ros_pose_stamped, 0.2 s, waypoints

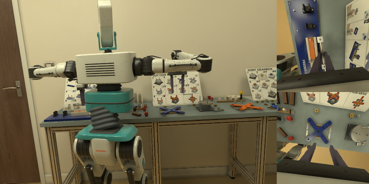R 369 -384 168, 0 0 -100, 23 -97 0, 60. L 307 337 86, 0 0 -100, 95 30 0, 15. Base. Camera -1052 -458 434, 95 24 -18, 24 -97 -5
right_pose: {position: {x: 0.3690, y: -0.3837, z: 0.1678}, orientation: {x: -0.993, y: -0.114, z: 0.001, w: 0.000}}
right_gripper: {position: 0.0602}
left_pose: {position: {x: 0.3073, y: 0.3375, z: 0.0863}, orientation: {x: -0.593, y: -0.805, z: 0.000, w: 0.000}}
left_gripper: {position: 0.0150}
base: {forward: 0.0000, left: 0.0000, turn_left: 0.000}

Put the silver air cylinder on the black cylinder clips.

right_pose: {position: {x: 0.3689, y: -0.3838, z: 0.1679}, orientation: {x: -0.993, y: -0.114, z: 0.000, w: 0.000}}
left_pose: {position: {x: 0.2841, y: 0.3752, z: 0.0873}, orientation: {x: -0.600, y: -0.800, z: 0.000, w: 0.000}}
left_gripper: {position: 0.0000}
